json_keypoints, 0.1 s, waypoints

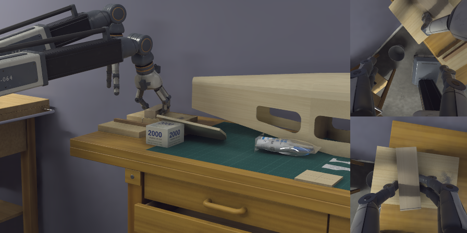R 663 292 39, 27 27 -93, 82 -58 7, 34, tips 0 -26 145, 12 26 146, -12 26 146. L 531 346 109, 0 0 -100, 0 -100 0, 126, tips 0 75 145, 12 -74 147, -12 -74 147. Camera 342 -1591 428, 20 96 -21, 98 -20 2
{"right": {"points": [630.8, 259.8, 149.7, 640.6, 307.5, 36.7, 684.9, 276.2, 40.4], "thumb": [0.0, -25.9, 144.9], "index": [11.5, 25.6, 146.0], "middle": [-11.5, 25.6, 146.1]}, "left": {"points": [531.4, 346.4, 228.9, 531.3, 273.2, 109.0, 531.3, 419.3, 108.8], "thumb": [0.0, 75.2, 145.4], "index": [11.5, -74.1, 146.5], "middle": [-11.5, -74.1, 146.5]}}

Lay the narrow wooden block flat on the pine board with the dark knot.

{"right": {"points": [630.4, 259.2, 149.9, 646.6, 303.3, 37.7, 678.6, 280.3, 40.3], "thumb": [0.0, -22.4, 143.9], "index": [11.5, 22.5, 145.8], "middle": [-11.5, 23.1, 145.6]}, "left": {"points": [531.2, 345.7, 229.3, 531.2, 272.6, 109.3, 531.2, 418.7, 109.3]}}
